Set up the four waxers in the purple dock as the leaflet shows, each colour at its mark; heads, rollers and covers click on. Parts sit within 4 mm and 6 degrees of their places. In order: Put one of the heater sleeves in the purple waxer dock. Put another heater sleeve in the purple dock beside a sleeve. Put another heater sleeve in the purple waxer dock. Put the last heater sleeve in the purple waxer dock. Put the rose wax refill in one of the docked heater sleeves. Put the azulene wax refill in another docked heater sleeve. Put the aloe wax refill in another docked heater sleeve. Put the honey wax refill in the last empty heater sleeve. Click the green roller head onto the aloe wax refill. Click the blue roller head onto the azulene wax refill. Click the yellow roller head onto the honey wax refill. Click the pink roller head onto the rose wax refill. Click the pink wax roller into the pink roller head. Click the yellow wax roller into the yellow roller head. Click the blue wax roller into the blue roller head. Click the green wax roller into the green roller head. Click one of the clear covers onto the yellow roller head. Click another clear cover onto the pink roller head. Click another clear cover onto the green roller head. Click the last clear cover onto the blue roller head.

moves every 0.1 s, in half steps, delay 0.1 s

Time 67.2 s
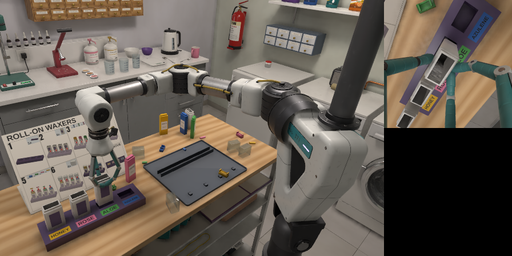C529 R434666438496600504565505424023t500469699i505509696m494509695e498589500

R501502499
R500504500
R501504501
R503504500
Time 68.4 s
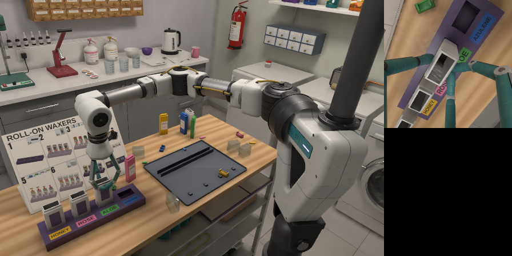C529 R434670439497600504565505424023t500469699i505509696m494509695e498590499

R501508499
R503506497
R503506497
R504506498m504476494
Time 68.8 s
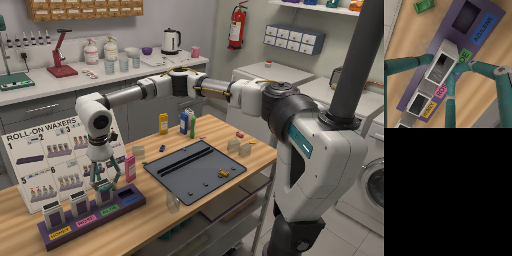C529 R434672439497600504565505424023t500469699i505509696m494509695e498591499

R504506498
R504506498
R504506498
R503506497
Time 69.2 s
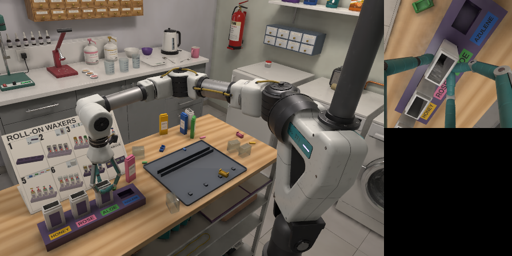C529 R434674439497600504565505424023t500469699i505509696m494509696e498592499

R501506499
hold
R501496499
hold
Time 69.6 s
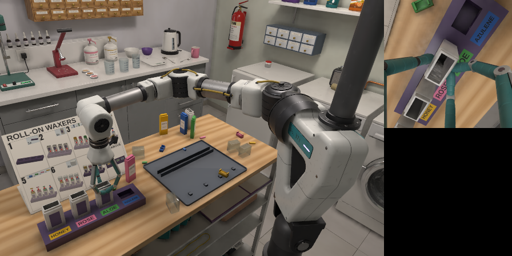C529 R434675439497600504565505424023t500469699i505509696m494509695e498592499

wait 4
R504498498t500530491i495481495m504481495
Rt500513497i498493498m502493498
Rt500499500i501500500m499500500
Rt500499500i501500500m499500500
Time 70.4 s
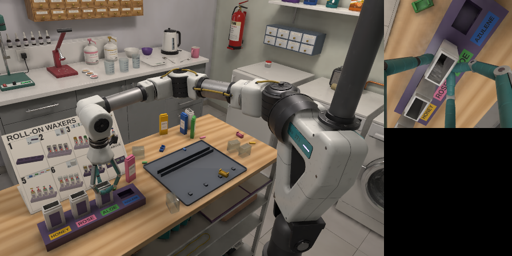C529 R434675439497600504565505424023t500469699i505510696m494509696e498592499

Rt500498500i502500500m498500500
Rt500499500i503501500m498501500
Rt500497500i506502501m494502501
Rt500490500i521508503m479508503
Rt500489500i524509503m477509503
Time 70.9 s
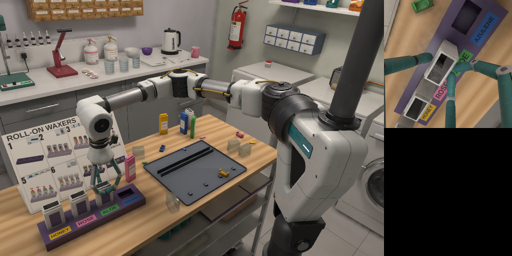C529 R434675439497600504565505424030t500465699i509511696m491511696e498592499

Rt500494500i519507502m482507502
Rt500501500
Rt500503500
Rt500504500i502500500m498500500
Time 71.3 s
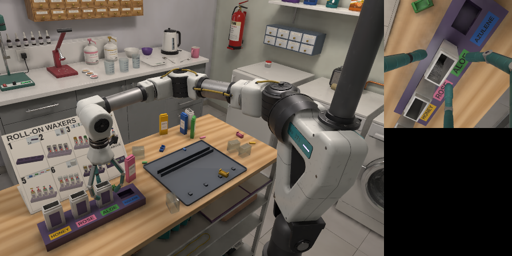C529 R434675439497600504565505424067t500456699i532520699m468520699e498592499

Rt500504500
hold
Rt500501500
hold
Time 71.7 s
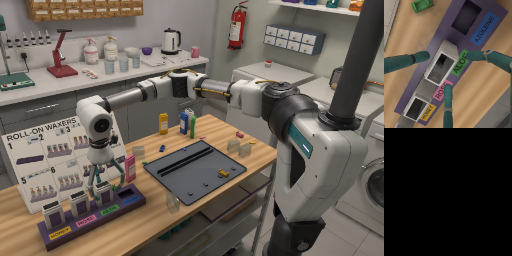C529 R434675439497600504565505424066t500461699i534520699m466520699e498592499

hold
R501476499
R504452501500498500500
R511424512499496499500
R523410529496494499500t500499500m499500500
R535418553493490496500
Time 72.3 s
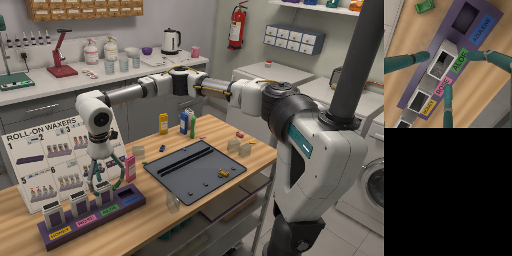C529 R434668440497600504566505425066t500461699i534520699m466520699e498590500

R545436576494484495500
R549462595496478496500
R548480605499474499500
R550492609501472499500
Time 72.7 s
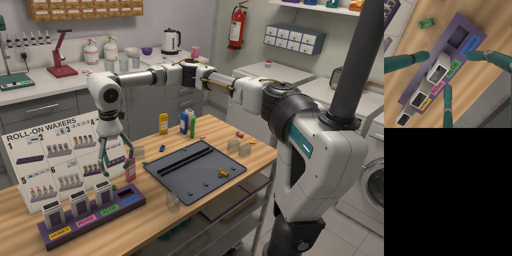C529 R441656452499600500573501431067t500460699i534520699m465520699e508586511

R551496611501472499500
R550496612501472499500
R548496614500472500500
R548496614500472500500
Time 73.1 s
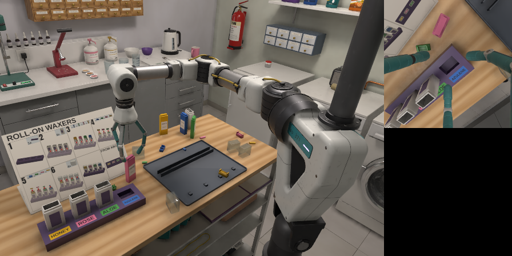C529 R450655472499600500583501445067t500460699i534520699m465520699e523585523

R550496612501472499500
R551498611501472499500
R551498611501472499500
R550498612500472500500
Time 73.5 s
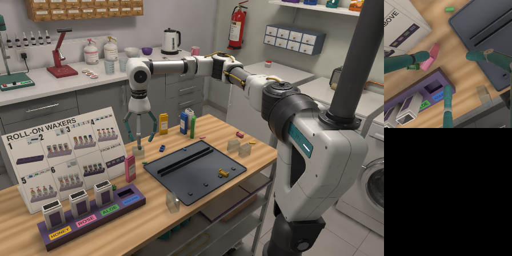C529 R458655493500600500592500461067t500460699i534520699m465520699e540584531

R550496612501472501500
R548496614501472501500
R550496612500470500500
R550496612500470500500
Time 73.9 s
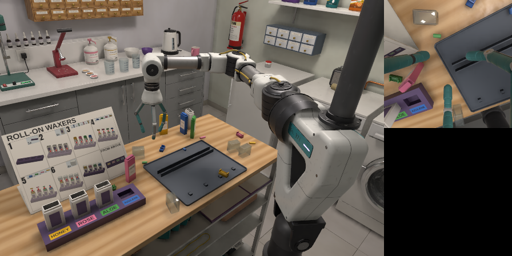C529 R467655514499600500597501478067t500460699i534520699m465520699e555582536

R550496612500472500500e559496510
R550496612503472500500e554500506
R550496612503472500500e547500505
R550498612503472500500e540498504
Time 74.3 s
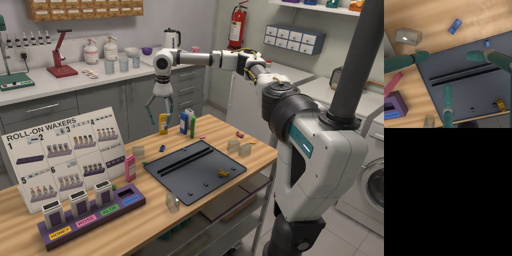C529 R476655535499600499600501496067t500460699i534520699m465520699e566580537

R548498614500472500500
R550498612500472500500
R550498612500472500500
R550496612501470501500
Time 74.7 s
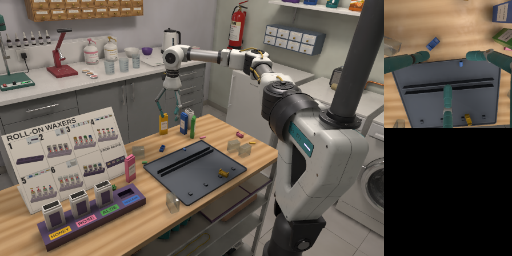C529 R484655555500600499599500513067t500460699i534520699m465520699e573580538

R550496612501470501500
R550496612503472500500
R550496612503472500500e483508501
R548498611503472500500
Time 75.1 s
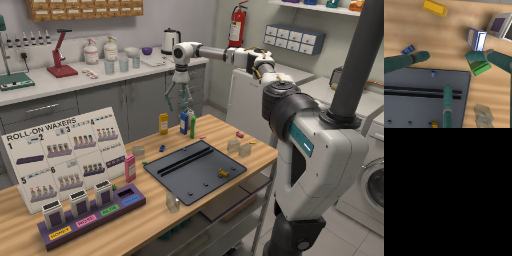C529 R493655576499600499595501531067t500460699i534520699m465520699e576579538

R545502608501474501500
R542510600503480500500
R536518586503486500500
R528524568
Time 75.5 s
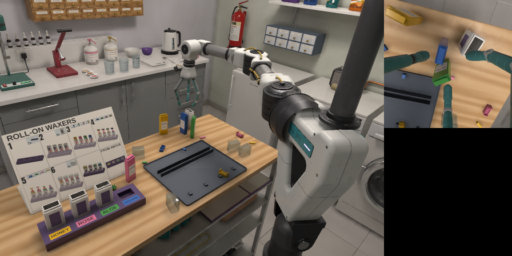C529 R501656596499600499589501546067t500460699i534520699m465520699e571580538

R522524550
R516518533
R512510519
R508504510
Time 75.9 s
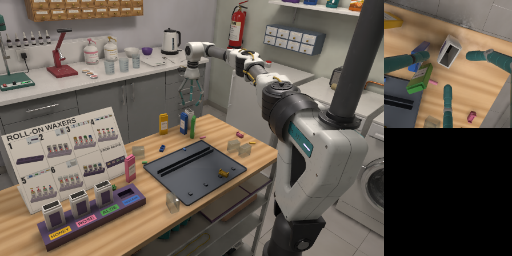C529 R505661608499600499587501549067t500460699i534520699m465520699e564581537

R506500503
hold
hold
hold
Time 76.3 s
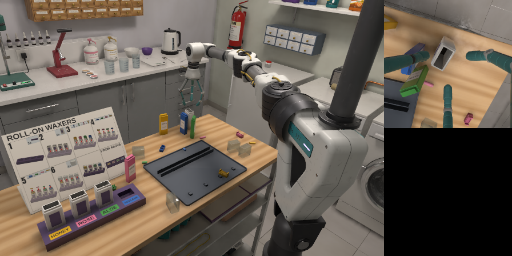C529 R506662610499600500587500549067t500460699i534520699m465520699e562582537

R504506490t500502500i499499500m501500500
R505518486t500507499i492495499m508496499
R506534484499500499500t500502500i499499500m501500500
R506544487i501501501m499500501
R504546490t500497501
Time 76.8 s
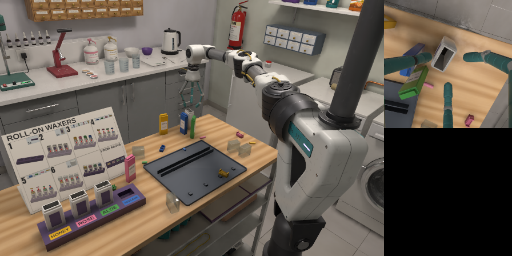C529 R506665609500600500587500549057t500464699i529517698m470517698e562582537

R502544491
R505534491
R505526491
R505516491
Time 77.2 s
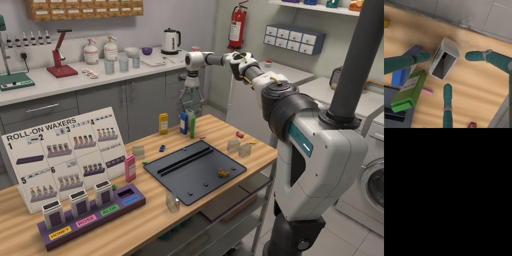C529 R506674609500600500587500549064t500461700i533519700m466519700e560584537

R504510490
hold
R505498488
R505496488
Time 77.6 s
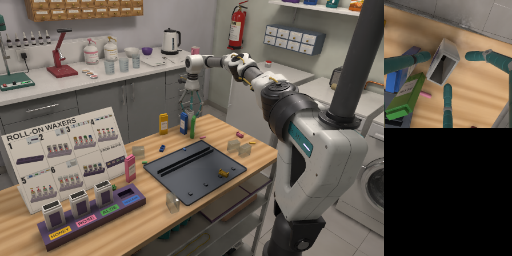C529 R506677609500600500587500549064t500461700i533519700m466519700e559585536

hold
hold
Rt500503500i497498500m503499500
Rt500505500i495497500m505498500
Rt500506500m505498500
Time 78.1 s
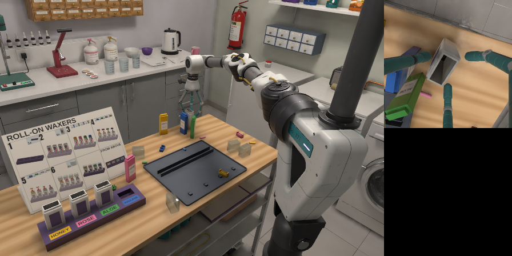C529 R506678609500600500587500549061t500463700i532519700m468519700e559585536

Rt500506500i495497500m505497500
Rt500506500i495497500m505497500
Rt500506500i495497500m505497500
Rt500501500i495497500m505497500
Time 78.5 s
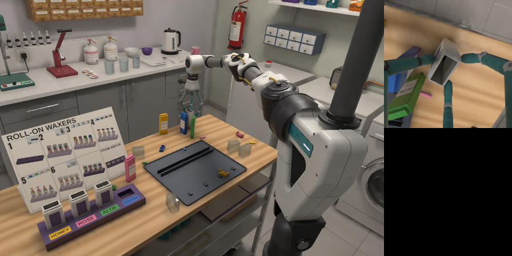C529 R506678609500600500587500549047t500470700i526515700m474515700e559585537

Ri495496500m500499500
Ri495496499
Ri495496499
Rt500512497i488492496m514492496
Rt500523493i476485490m527485490
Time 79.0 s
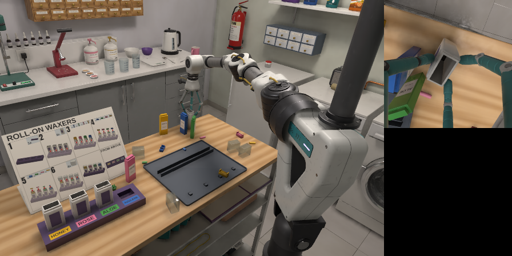C529 R506678609500600500587500549044t500469700i522513700m475514700e559585537

Rt500531490i468479485m534480486
Rt500531489i474478487m523481489
Rt500531489i484478491m512480493
Rt500529491i491476493m506479495
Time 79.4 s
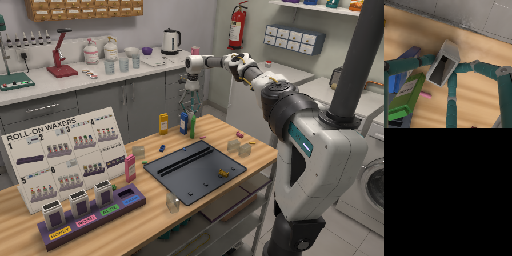C529 R506678609500600500587500549024t500471699i505512695m494512695e559585537

Rt500529491i492475493m506478495
Ri493475493m505477495
Ri494475493m505478494
Rt500531490i495475493m504478494
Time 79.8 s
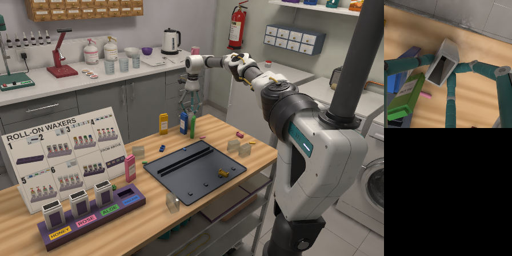C529 R506678609500600500587500549024t500470699i505511696m493510696e559585537

Ri497475493m503478494
Ri498475494m501478495
hold
Ri499475494m499478496
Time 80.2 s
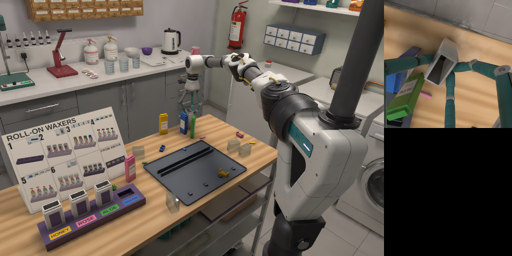C529 R506678609500600500587500549023t500468699i506509696m493509696e559585536

R505490488
R505472488
R507446490
R508414491
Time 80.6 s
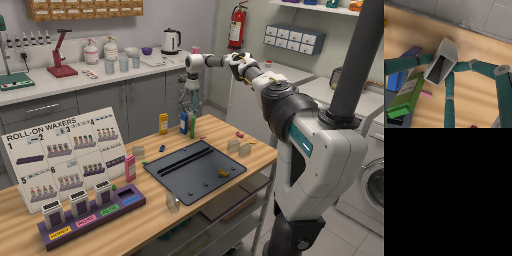C529 R506676609500600500587500549023t500468699i506509696m492508696e560584537

R511388491
R511374491
R512372489
R509380481t500534490i499476495m499478496
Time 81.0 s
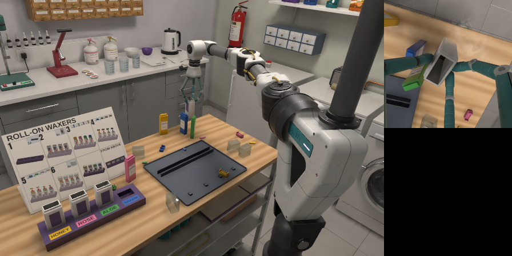C529 R507656609500600500587500549023t500468699i506509696m492508696e565580537

R503392470499504499500e496496499
R493422442500510500500e517502502
R483450415500518500500e536506502
R479476389501522499500e550504502
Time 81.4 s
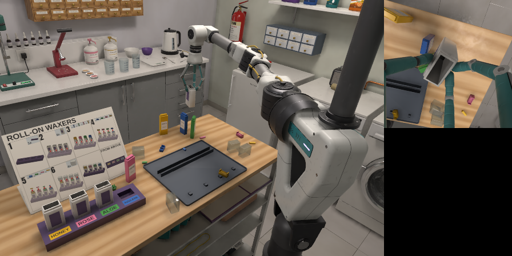C529 R507639602500600500589501545023t500468699i506508696m492508696e569579537

R474488377500524500500e545504500
R474496371499526501500e534504501
R472498373497526500500e525504499
R472498375497526500500e514504499
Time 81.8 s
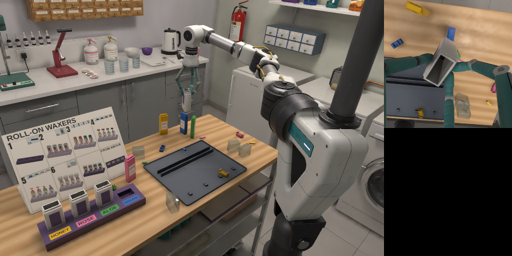C529 R502637581500600501595500531023t500468699i506508696m491508696e580579537

R472498375497526500500e506504500
R474502374497528500500
R474504374497530500500
R474508374497532500500t500535489i500476495
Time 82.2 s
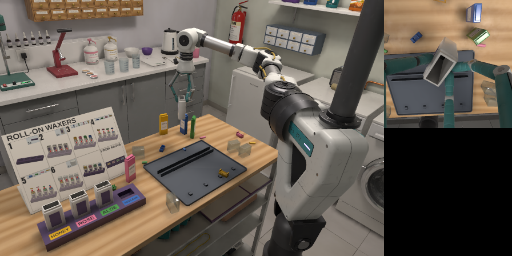C529 R497638559500600501599500515023t500468699i506508696m491508696e584580537

R472512375497534500500
R472516375499534501500e479506503
R474518377499536501500e472508501
R475518375499536501500e466506502
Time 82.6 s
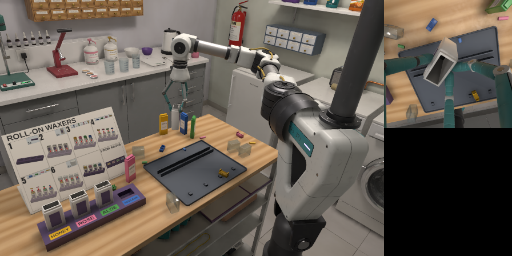C529 R492641537500600501600500494023t500468699i506508696m491508696e582579537

R475518375499536499500e458502502
R475516375499536499500e450502501
R477518377499536499500
R475518378499536501500
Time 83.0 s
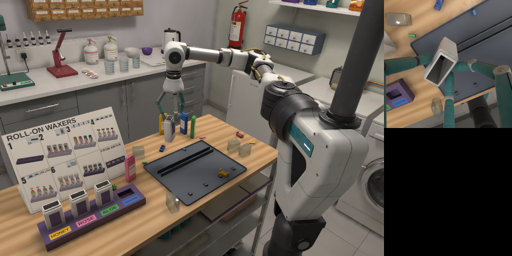C529 R487644515500600501596500471023t500468699i506508696m491508696e574580538

R475518378499536501500
R475518378499536501500
R477518377499536501500
R472520378499534501500
